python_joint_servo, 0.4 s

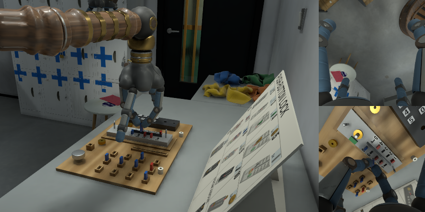R joints 23 77 -87 84 76 -92 75, 744 -33 80, 0 0 -100, 97 -26 0, 3, tips 0 -11 179, 140 0 162, 0 11 178, -139 0 164. L joints -20 97 80 118 -101 -95 -10, 489 543 284, 0 0 -100, 0 -100 0, 195, tips 0 110 179, 110 0 179, 0 -110 179, -110 0 179. Torso joints 304. Camera 839 -767 402, -5 94 -34, 100 7 3
right.servo_j([0.398, 1.347, -1.518, 1.462, 1.333, -1.597, 1.314])
right.gripper.move(0.003)
right.move_thumb(0.000, -0.011, 0.179)
right.move_index(0.140, 0.000, 0.162)
right.move_middle(0.000, 0.011, 0.178)
right.move_ring(-0.139, 0.000, 0.164)
left.servo_j([-0.342, 1.693, 1.400, 2.061, -1.757, -1.662, -0.168])
left.gripper.move(0.195)
left.move_thumb(0.000, 0.110, 0.179)
left.move_index(0.110, 0.000, 0.179)
left.move_middle(0.000, -0.110, 0.179)
left.move_ring(-0.110, 0.000, 0.179)
torso.move(0.304)

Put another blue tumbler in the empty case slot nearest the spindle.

right.servo_j([0.340, 1.322, -1.525, 1.474, 1.315, -1.590, 1.384])
right.gripper.move(0.001)
right.move_thumb(0.000, -0.010, 0.178)
right.move_index(0.139, 0.000, 0.163)
right.move_middle(0.000, 0.010, 0.177)
right.move_ring(-0.139, 0.000, 0.163)
